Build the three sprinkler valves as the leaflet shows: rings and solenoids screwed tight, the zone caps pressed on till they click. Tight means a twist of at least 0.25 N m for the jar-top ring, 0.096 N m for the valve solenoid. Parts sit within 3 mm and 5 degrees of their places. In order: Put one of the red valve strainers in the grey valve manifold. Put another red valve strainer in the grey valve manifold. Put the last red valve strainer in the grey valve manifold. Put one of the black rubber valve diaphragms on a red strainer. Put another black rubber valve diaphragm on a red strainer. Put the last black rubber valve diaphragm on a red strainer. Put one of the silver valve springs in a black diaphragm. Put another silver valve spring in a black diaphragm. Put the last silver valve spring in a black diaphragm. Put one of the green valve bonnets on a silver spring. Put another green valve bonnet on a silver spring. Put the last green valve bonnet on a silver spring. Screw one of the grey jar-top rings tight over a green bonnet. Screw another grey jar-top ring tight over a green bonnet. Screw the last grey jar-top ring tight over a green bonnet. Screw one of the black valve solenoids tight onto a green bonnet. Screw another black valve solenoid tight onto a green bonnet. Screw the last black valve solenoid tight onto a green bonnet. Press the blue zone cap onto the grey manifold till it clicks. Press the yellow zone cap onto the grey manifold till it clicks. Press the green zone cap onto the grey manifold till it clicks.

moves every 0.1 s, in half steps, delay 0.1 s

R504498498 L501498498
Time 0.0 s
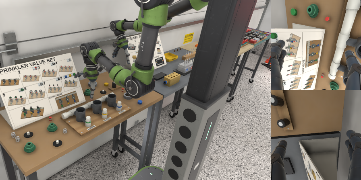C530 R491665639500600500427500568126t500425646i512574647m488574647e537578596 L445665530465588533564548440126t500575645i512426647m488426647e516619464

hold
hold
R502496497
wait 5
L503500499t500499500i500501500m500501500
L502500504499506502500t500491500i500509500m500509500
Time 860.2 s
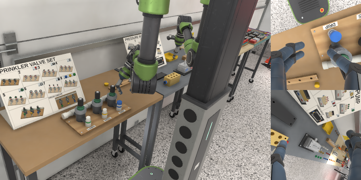C530 R582634644492571570492429570126t500425646i512574647m488574647e594610536 L505670537506600501408506462050t500534645i512467646m488467647e519610457

L476490611502520501500
L460492611500516500500
L451492610500516500500
L445494607502514501500
L439494599502512501500
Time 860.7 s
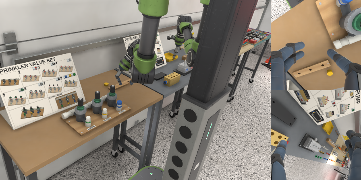C530 R582634644492571570492430571126t500425646i512574647m488574647e594610536 L501668560505600501403505476050t500534645i512467646m488467647e518609477

L431498592502512501500
L422500584502510501500
L419502580502508501500
L423502573502508501500
L429502568
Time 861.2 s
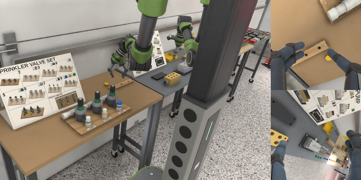C530 R582634644492571570492430571126t500425646i512574647m488574647e594610536 L487668579505600500401505484050t500534645i512467646m488467647e514603497

L437502561501506503500
L445500551
L452500544501504503500
L461500535502504501500
L468500528
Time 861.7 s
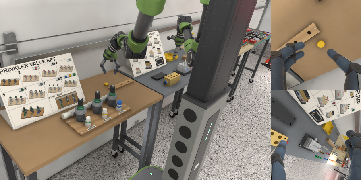C530 R582634644492571570492430571126t500425646i512574647m488574647e594610536 L474669592504600500401504487050t500534645i512467646m488467647e508595512

L476498518
L485498510502502501500
hold
hold
hold
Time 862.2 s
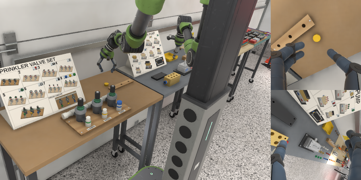C530 R582634644492571570492430571126t500425646i512574647m488574647e594610536 L469669597504600500401504489050t500534645i512467646m488467647e505591517

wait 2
R499500497 L500500496
R499510497e500512500 L500512496e498510503
R499526497e500530500 L501528498e498526503
R500546496e500546500 L501546498e499540506
R500560496e501552498 L501560498e498548508
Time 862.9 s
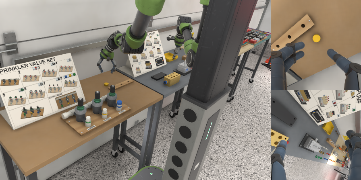C530 R582637644492571570492429570126t500425646i512574647m488574647e594613536 L469672597503600501401504489050t500534645i512467646m488467647e505594517

R501562498e501554498 L499562497e499550506
R501558498e501554498 L499560497e498550503
R500552496e500554500 L499552497e499552502
R500546496e501554503 L499546497e500554500
R500534496e499552506 L500534496e501552498
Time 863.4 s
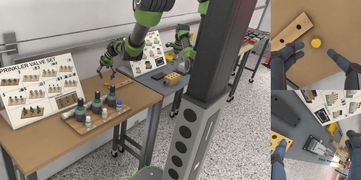C530 R582648644492571570492429570126t500425646i512574647m488574647e594622535 L469683597503600501401504489050t500534645i512467646m488467647e505603517

hold
hold
hold
hold
L499508497t500498500i500502500m500503500
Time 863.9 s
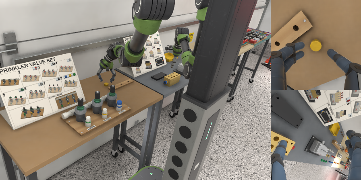C530 R582653644492571570492430571126t500425646i512574647m488574647e594628536 L469688597503600501401503489050t500534645i512467646m488467647e505610517

L499516497m500502500
R499500497 L499524497t500494499i500504500m500505499
L499526497t500499500i500501500m500502500
L501524498500500500500t500495499i500504499m500505499
L501520498t500501501i500500501m500500501
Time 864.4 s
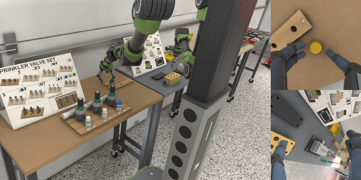C530 R582653644492571570492430571126t500425646i512574647m488574647e594628536 L469692597503600500401504489043t500530645i512470646m488471646e504608519

L501516498m500499500
L500512496i500499501
L499506497
hold
hold
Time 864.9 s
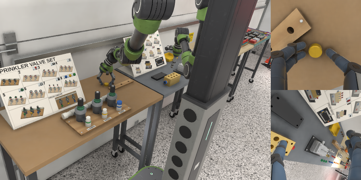C530 R582653644492571570492430571126t500425646i512574647m488574647e594628536 L469695597504600500401504489043t500531646i512470647m488470646e504607520

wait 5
L500498496
hold
hold
hold
Lt500491500i500509500m500508500
L500496500t500488500i500513500m500512500
Lt500492500i500508500m500511500
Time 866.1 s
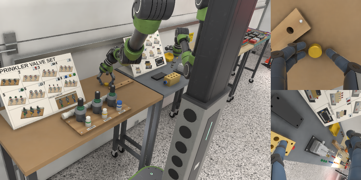C530 R582653644492571570492430571126t500425646i512574647m488574647e594628536 L469695597504600500401504489040t500529646i512472647m488472646e504607520

Lt500496499i500504499m500503500
Lt500493498i500506498m500504499
Lt500488496i500509497m500507498
Lm500508497
Lt500493498i500507498m500506498
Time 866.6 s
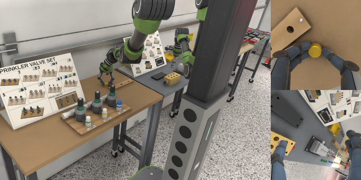C530 R582653644492571570492430571126t500425646i512574647m488574647e594628536 L469695597504600500401504489022t500519645i512481647m488480647e504607520

Lt500494498
hold
hold
L499486497
L500472496
L500456488
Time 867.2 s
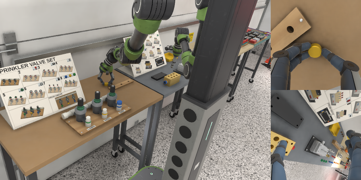C530 R582653644492571570492430571126t500425646i512574647m488574647e594628536 L469694597504600500401504489022t500519645i512481647m488480646e504607520

L501444478500498500500
L503436458
L505430443498496499500t500492498m500507498
L508428431498496499500t500491497i500508498
L508428426499494497500i500509497m500508497
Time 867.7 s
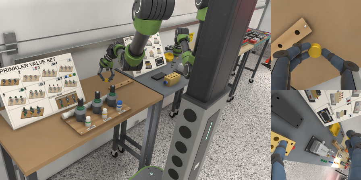C530 R582653644492571570492430571126t500425646i512574647m488574647e594628536 L469683592503600500401503488022t500519645i512481647m488480646e506614511

L508430426
L508432426501494498500t500491497
L508440422
L508450414498496499500
L507458407498496499500
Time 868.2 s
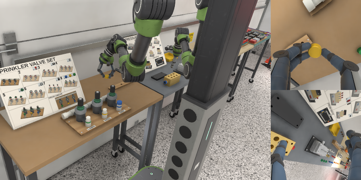C530 R582653644492571570492430571126t500425646i512574647m488574647e594628536 L471669578504600501401504485021t500519645i512481646m488481646e509621496

L506462405498496499500
L505462404498496499500
L506462405497496501500
L506464405499496502500
L507466403500494500500
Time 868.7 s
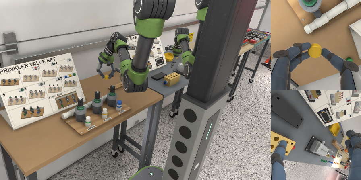C530 R582653644492571570492429570126t500425646i512574647m488574647e594628536 L472660557504600501402504482021t500519645i512481646m488481646e513627479

L506470402500494500500
L508476401500490500500
L511484400500488500500
L514492400500484500500
L514496400502482501500t500492497i500507498m500506498
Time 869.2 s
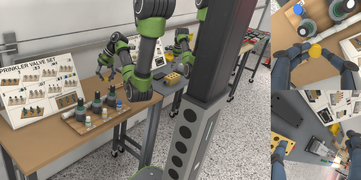C530 R582653644492571570492429570126t500425646i512574647m488574647e594628536 L473656539504600502403504477021t500519645i512481646m488481646e517628466

L515498398502480501500t500494498i500506499m500505499
L512498399502480501500
L511502400503480499500i500506498
L509514404503478499500
L510530411500478500500
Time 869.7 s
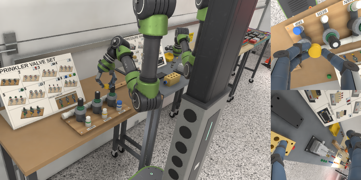C530 R582653644492571570492429570126t500425646i512574647m488574647e594628536 L476655517503600505407505463021t500519645i512481647m488481646e526627446

L506548425500476500500
L503562442499478502500
L501568462499482502500
L499568478500488500500
L497562489500492500500
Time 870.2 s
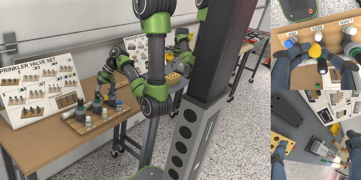C530 R582653644492571570492429570126t500425646i512574647m488574647e594628536 L477666504502600505414505449021t500519645i512481646m488481646e533624437

L496554495500494500500
L497542498
L497532501500496500500
hold
L500510500
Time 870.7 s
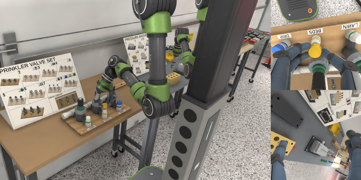C530 R582653644492571570492429570126t500425646i512574647m488574647e594628536 L476675504503600505416505446021t500519645i512481646m488481646e534624437

hold
L501500498
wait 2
L502502497
L504506498498500499500
L505508496497500498500
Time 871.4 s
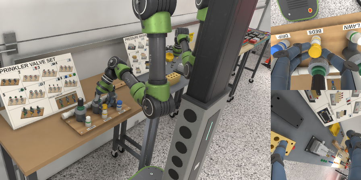C530 R582653644492571570492429570126t500425646i512574647m488574647e594628536 L476677504503600505416505445021t500519645i512481646m488481646e534624437

L505508496
L502506497
hold
hold
hold
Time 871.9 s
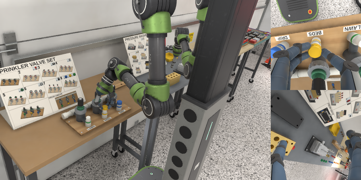C530 R582653644492571570492429570126t500425646i512574647m488574647e594628536 L476678503504600503416505445021t500519645i512481646m488481646e534624437

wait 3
L502500501
hold
hold
L501500498
hold
hold
L499500497t500489496i500510497m500510497
Lt500483493i500515495m500515495
L500500496t500482493
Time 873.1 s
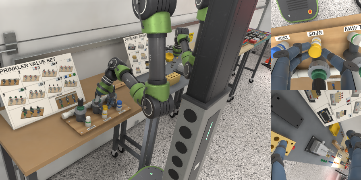C530 R582653644492571570492429570126t500425646i512574647m488574647e594628536 L476678503504600503416505445021t500519645i512481646m488481646e534624437

hold
hold
hold
L500502500
L500504500
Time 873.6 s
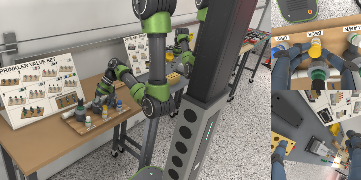C530 R582653644492571570492429570126t500425646i512574647m488574647e594628536 L476679503504600503416505445020t500518645i512482646m488481646e534624437

L500506500
L500508500
L501508498
L501508498
L501506498
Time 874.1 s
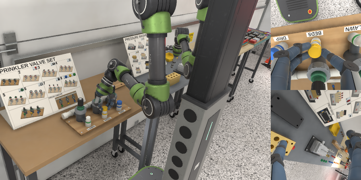C530 R582653644492571570492429570126t500425646i512574647m488574647e594628536 L476680503504600503416505445020t500518645i512482646m488481646e534624437

hold
hold
hold
L501502498
L501504498
L501508498
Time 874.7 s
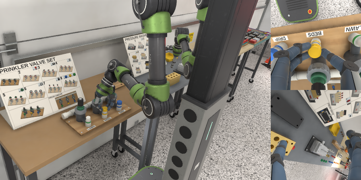C530 R582653644492571570492429570126t500425646i512574647m488574647e594628536 L476681503504600503416505445020t500518645i512482646m488481646e534624437

L501508498
hold
Lt500482493i500516494m500516494
Lt500480491i500518493m500518493
Lt500477489i500520492m500520491
Lt500476489i500521492m500521491
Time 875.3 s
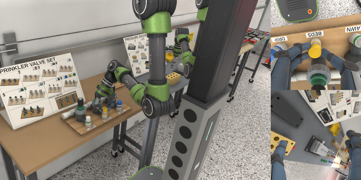C530 R582653644492571570492429570126t500425646i512574647m488574647e594628536 L476682503503600503416505445019t500518644i512482646m488482646e534624437

hold
L501504498
L501506498
L499510497
L499512497
L499514497
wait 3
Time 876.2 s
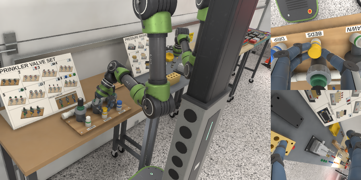C530 R582653644492571570492429570126t500425646i512574647m488574647e594628536 L476682503503600504416505445019t500517644i512482646m488482645e534624437

L500508496
L500504496
L500500496
L502498497
L502496497
R501498498 L502494497
hold
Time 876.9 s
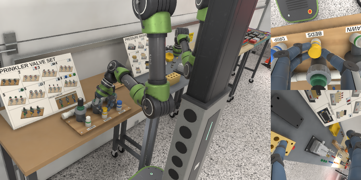C530 R582653644492571570492430571126t500425646i512574647m488574647e594628536 L476682503504600503416505445019t500518644i512482646m488482646e534624437

L502494497
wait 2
Lt500488495i500511496m500511496
Lt500499500i500501500m500501500
Lt500501500i500499500m500499500
Lt500502500i500497500m500498500
Lt500503500i500497500m500497500
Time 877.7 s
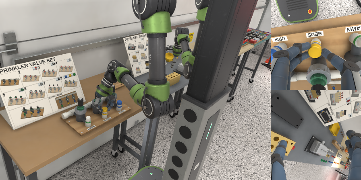C530 R582653644492571570492429570126t500425646i512574647m488574647e594628536 L476682503504600503416505445023t500520645i512480647m488480646e534624437

Lt500508500i500492500m500493500
Lt500513500i500488500m500487499
Lm500489500
Lt500506500m500494500
hold
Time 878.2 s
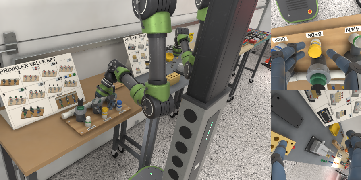C530 R582653644492571570492429570126t500425646i512574647m488574647e594628536 L476681503504600503416505445048t500533645i512468647m488467646e534624437

hold
hold
L501486498
R501498498 L501472498
L501454498
R501496498 L502438497
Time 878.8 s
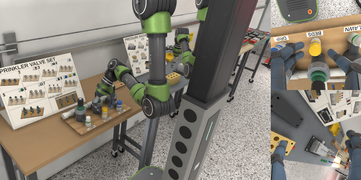C530 R582653644492571570492429570126t500425646i512574647m488574647e594628536 L476679503503600503416505445050t500534645i512467647m488467646e534624437

R500494500 L505422496500504500500
R500494500503500499500 L507410500498508499500
R500492500 L510404510497514501500
R501492498 L509408528497520501500
R500490500502500501500 L500430556497520501500
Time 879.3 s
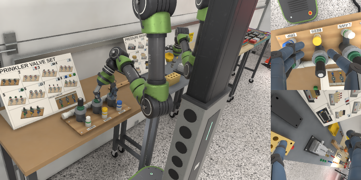C530 R582652644492570571492429570126t500425646i512574647m488574647e594628536 L477662504503600503414504450050t500534645i512467647m488467646e533624438

R500490500503500502500 L488458581498518499500
R500488500504500500500 L479480596498514499500
R502486501504500500500 L475492603500512500500
R500484500504500500500 L471498606500510500500
R500482500504500500500 L468500604500510500500
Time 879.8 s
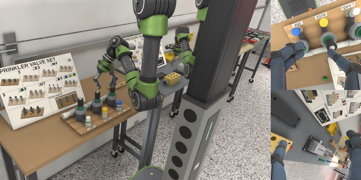C530 R582650644492569572492427568126t500425646i512574647m488574647e594628536 L474655521503600501408503460050t500534645i512467647m488467646e523628452

R500482500504500500500 L465506602
R500480500504500500500 L460510597502500501500
R500478500506500501500 L457514595502494501500
R500476500506500501500 L455516594502488501500
R502478501506500501500 L453520593501486503500
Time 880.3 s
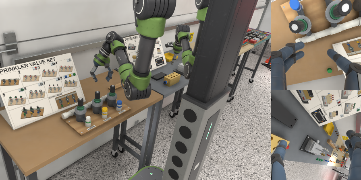C530 R582646645492566575493425566126t500425646i512574647m488574647e594628536 L466657542503600500408503461050t500534645i512467647m488467646e514628471

R502478501506500501500 L452522592501486503500
R502480501 L451522594501486503500
R500480500504500500500 L448522595502486501500
R500482500504500500500 L447520592502486501500
R500482500504500500500 L446520589502486501500
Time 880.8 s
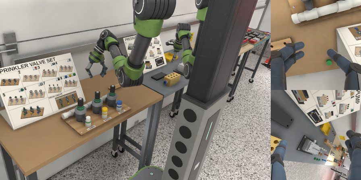C530 R582642646491563577493423563126t500425646i512574647m488574647e594628536 L456662562503600500412502452050t500534645i512467647m488467646e506623491

R501484498504500500500 L441522583502486501500
R501484498504500500500 L437526577502484501500
R501486498 L436526567502484501500
R501488498 L438526559502486501500
R501490498502500501500 L442522552502488501500
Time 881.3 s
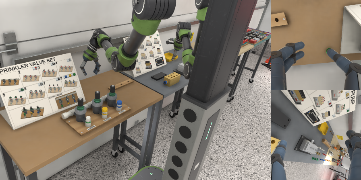C530 R582639646491561578493421561126t500425646i512574647m488574647e594628536 L444667579502600501418502443050t500534645i512467647m488467646e496613509

R501492498 L448518546501490503500
R501494498502500501500 L456514537501490503500
R501494498 L463512532502492501500
R501494498503500499500 L470510524502494501500
L477506519500496500500
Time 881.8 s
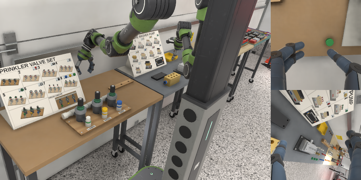C530 R582638646491561579494421560126t500425646i512574647m488574647e594628536 L434671588502600501422502437050t500534645i512467647m488467646e487600522

hold
L494500503500498500500
hold
hold
hold
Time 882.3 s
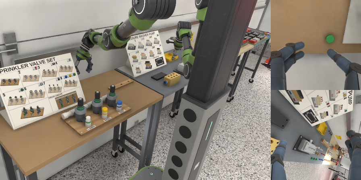C530 R582638646491560579493420560126t500425646i512574647m488574647e594628536 L431672590502600500423502436050t500534645i512467647m488467646e483592527

hold
hold
hold
L500496496
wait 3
L502498497
R501508498e500512504 L502508497e500512500
R501526498e500528504 L502524497e500528500
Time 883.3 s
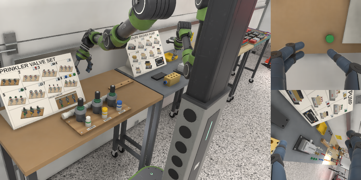C530 R582638646491560579493420560126t500425646i512574647m488574647e594628536 L431672590502600501423502436050t500534645i512467647m488467646e483592527

R499544497e499544502 L502544497e499544502
R499558497e500554500 L499556497e498548503
R499562497e501558498 L499562497e497550505
R502558497e500558500 L499558497e498554503
R502546497e500554504 L502546497e501556498
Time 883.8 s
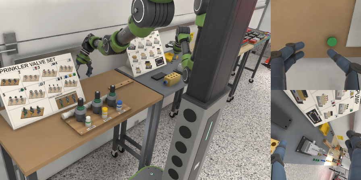C530 R582648646491560579493420560126t500425646i512574647m488574647e594639535 L431682590502600501423502436050t500534645i512467647m488467646e483603527

L502526497
hold
hold
hold
R499500497 L496500491
L490500485
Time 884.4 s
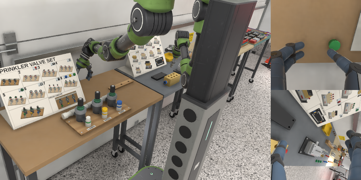C530 R582652646491560579493420560126t500425646i512574647m488574647e594643536 L431687590502600501423502436050t500534645i512467647m488467646e484608527

L481500477
L475500472
L471500467
L471502467
L472502468
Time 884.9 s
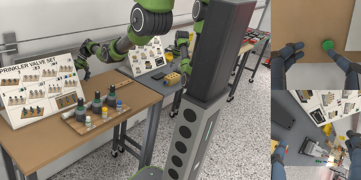C530 R582653646491560579493420560126t500425646i512574647m488574647e594643536 L428687586502600500423502436050t500534645i512467647m488467646e482610524

L477504471
L482506478
L488506484
hold
hold
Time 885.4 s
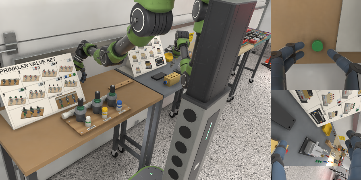C530 R582652646491560579493420560126t500425646i512574647m488574647e594643536 L423689581502600501423502436050t500534645i512467647m488467646e481612521

hold
hold
L499506497t500499500i500501500m500501500
L498514496503500499500t500496500i500504500m500504500
L496522495t500499500i500501500m500501500
L496524495504500498500t500495499i500504499m500504499
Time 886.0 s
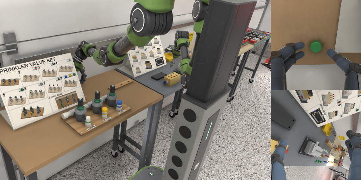C530 R582652646491560579493420560126t500425646i512574647m488574647e594643536 L422690581502600501423502436048t500532645i512468647m488468646e480612521

L500522496503500499500t500500501i500501500m500500501
L502516497t500497500i500503500m500503500
L502512497t500501501i500500501m500500501
L502508497t500501500
Li500499500
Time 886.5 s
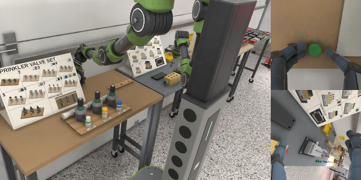C530 R582652646491560579493420560126t500425646i512574647m488574647e594643536 L422694580502600502423503436042t500530645i512471647m488470647e479611522

hold
hold
Lt500496500i500505500m500505500
Lt500488500i500512500m500513500
Lt500488500i500512500
Lt500497499i500503499m500504499
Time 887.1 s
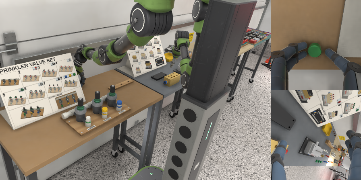C530 R582652646491560579493420560126t500425646i512574647m488574647e594643536 L422695580502600502423503436035t500527645i512475647m488475647e479611522

Lt500499500i500503500m500503499
Lt500496499i500503499m500504499
Lt500491498i500507498m500507498
Lt500488496i500509497m500510497
hold
